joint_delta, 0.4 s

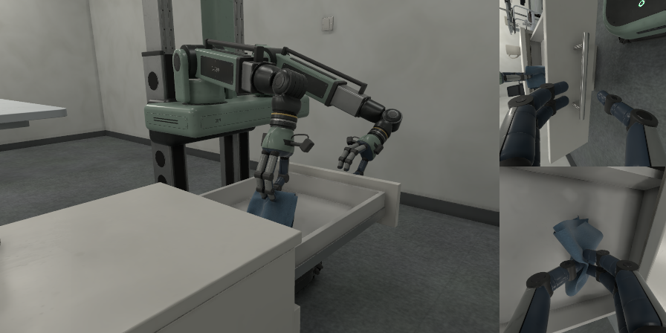R joints 14 82 27 -17 -76 74, 486 -354 590, 3 -31 -95, 8 -95 31, 0, tips 0 -6 144, 12 8 145, -12 7 145. L joints 7 67 82 51 -92 -113, 465 31 549, -17 -81 -56, 0 57 -82, 40, tips 0 29 146, 12 -28 147, -12 -27 146. Torso joints 377. Camera 968 -924 857, -67 70 -26, 73 69 -2

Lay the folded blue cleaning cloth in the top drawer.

R412448489476525607500t500521488i500484492m500484492 L500500500500500500501t500500499i500499500m500499500
